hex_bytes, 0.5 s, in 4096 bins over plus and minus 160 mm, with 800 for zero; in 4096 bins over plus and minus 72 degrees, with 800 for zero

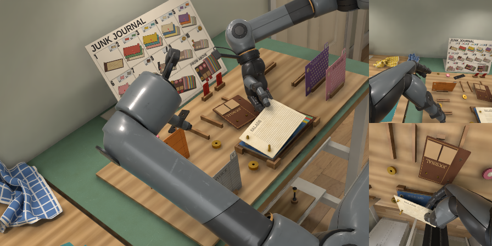R 124 694 936, 32 19 -93, 3 98 22, 9, tips 17 34 123, 25 60 124, 6 60 124, -14 61 121. L -122 494 649, 34 79 51, 90 -12 -41, 96, tips 17 13 122, 29 -106 123, 6 -107 125, -18 -107 121. Base. Camera 1581, -9 61 79, 99 14 0

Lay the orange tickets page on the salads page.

8007EE682800800800E63800800800800800800800800800800800800800800800800800800000800800800800800800800800800800800800800800800
